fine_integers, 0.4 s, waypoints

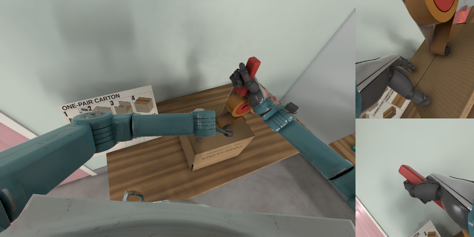R 474 -123 1257, -7 96 28, 97 0 26, 0, tips 56 69 95, 21 36 78, 7 37 65. L 430 -58 1027, 1 0 -100, -100 -4 -1, 88, tips 15 5 124, 21 -98 126, 4 -99 125. Base. Head 4 54. Camera 91 6 1553, 59 4 -81, 7 -100 0
47392,-12282,125681,-8317,-11846,-14894,0,5588,6871,9516,2070,3640,7766,700,3710,6467,42997,-5845,102677,-22600,21691,-169,8812,1540,455,12431,2110,-9831,12555,439,-9882,12479,0,0,0,701,9423

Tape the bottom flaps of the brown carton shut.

47578,-12259,125303,-8344,-11632,-14883,54,4926,8036,8815,1992,3347,7541,699,4039,5757,42893,-5756,102263,-22672,21747,10,8347,1637,-164,12442,2110,-9381,12555,437,-9475,12573,3,-3,-1,683,9428
